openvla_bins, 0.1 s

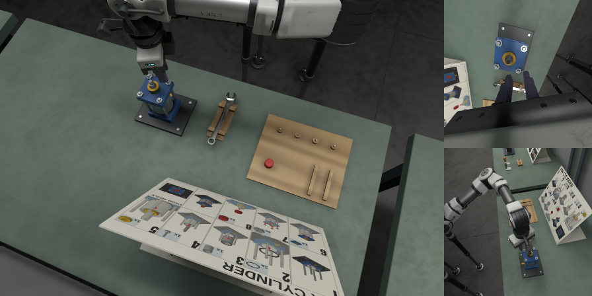R -141 -181 673, 5 33 94, -8 -94 34, 23. Base. Camera 747, -5 -33 -94

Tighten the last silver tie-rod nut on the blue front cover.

129 131 135 127 127 128 61 128 128 128
